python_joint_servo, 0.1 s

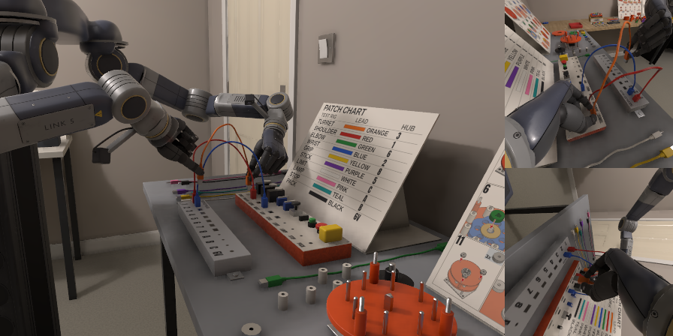R joints 89 64 -98 130 93 -51 -94, 371 -124 137, 68 25 -69, -35 94 0, 3, tips 15 34 124, 16 58 125, 7 45 63, -10 43 56, -22 42 51. L joints 28 67 -77 60 113 -80 -34, 486 44 81, -54 -20 -82, -35 94 0, 2, tips 15 -34 124, 16 -58 125, 7 -45 63, -10 -43 56, -22 -42 51. Torso joints 517. Base. Camera 479 -902 316, 1 97 -22, 100 -1 0
right.servo_j([1.552, 1.113, -1.708, 2.266, 1.622, -0.888, -1.641])
right.gripper.move(0.003)
right.move_thumb(0.015, 0.034, 0.124)
right.move_index(0.016, 0.058, 0.125)
right.move_middle(0.007, 0.045, 0.063)
right.move_ring(-0.010, 0.043, 0.056)
right.move_little(-0.022, 0.042, 0.051)
left.servo_j([0.494, 1.178, -1.345, 1.041, 1.972, -1.402, -0.586])
left.gripper.move(0.002)
left.move_thumb(0.015, -0.034, 0.124)
left.move_index(0.016, -0.058, 0.125)
left.move_middle(0.007, -0.045, 0.063)
left.move_ring(-0.010, -0.043, 0.056)
left.move_little(-0.022, -0.042, 0.051)
torso.move(0.517)
base.move(0.000, 0.000, 0.000)

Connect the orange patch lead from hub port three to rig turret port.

right.servo_j([1.583, 1.086, -1.739, 2.252, 1.620, -0.875, -1.705])
right.gripper.move(0.000)
right.move_thumb(0.016, 0.047, 0.120)
right.move_index(0.018, 0.044, 0.121)
right.move_middle(0.006, 0.045, 0.063)
right.move_little(-0.021, 0.042, 0.051)
left.servo_j([0.492, 1.165, -1.347, 1.032, 1.963, -1.397, -0.601])
left.gripper.move(0.000)
left.move_thumb(0.017, -0.048, 0.119)
left.move_index(0.018, -0.045, 0.121)
left.move_ring(-0.011, -0.042, 0.056)
left.move_little(-0.021, -0.041, 0.051)
